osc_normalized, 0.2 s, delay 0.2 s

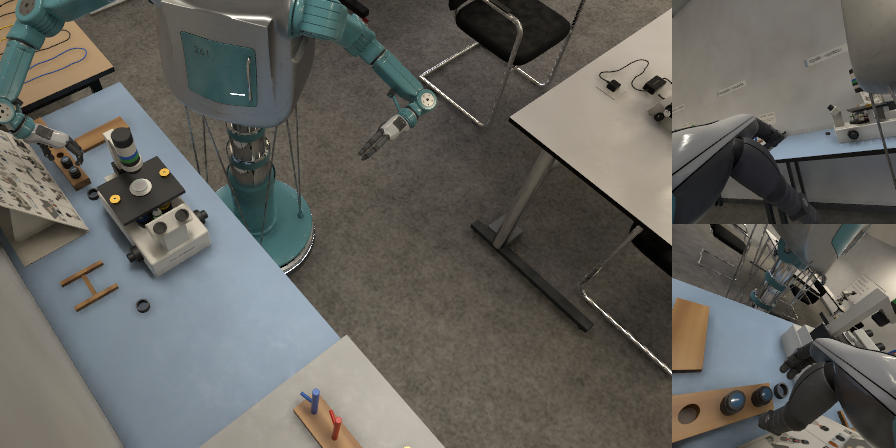R 330 -426 107, 0 0 -100, -22 97 0, 62, tips 15 8 125, 21 86 125, 4 85 125. L 45 399 150, 46 -58 -67, -83 -1 -55, 96, tips 15 12 123, 21 -106 124, 4 -106 125. Base. Camera 1173 556 1471, -54 -11 -84, -28 96 6

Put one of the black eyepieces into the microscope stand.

[-0.004, 0.037, -0.112, 0.000, 0.000, 0.000, -0.11, 0.000, 0.012, 0.000, 0.000, -0.015, 0.000, 0.000, -0.015, 0.000, 0.000, 0.000, 0.000, 0.000, 0.000, 0.000, -1.00, 0.000, 0.000, 0.000, 0.000, 0.000, 0.000, 0.000, 0.000, 0.000, 0.000, 0.000, 0.000]
